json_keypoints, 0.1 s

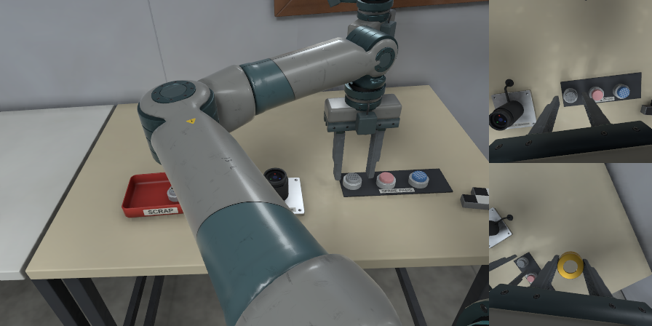R 722 -153 129, 0 0 -100, 53 -85 0, 57. L 566 -43 41, 0 0 -100, -31 -95 0, 56. Camera 48 327 563, 76 -20 -62, -32 -94 -8
{"right": {"points": [722.4, -153.2, 248.7, 701.7, -120.6, 128.6, 742.8, -186.3, 128.7]}, "left": {"points": [566.2, -42.8, 160.8, 554.4, -78.7, 40.7, 578.3, -6.5, 40.9]}}

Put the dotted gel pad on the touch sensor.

{"right": {"points": [722.3, -153.1, 248.9, 704.3, -124.8, 128.9, 740.1, -181.9, 129.0]}, "left": {"points": [568.1, -43.1, 153.8, 556.5, -79.2, 33.8, 580.3, -7.0, 33.8]}}
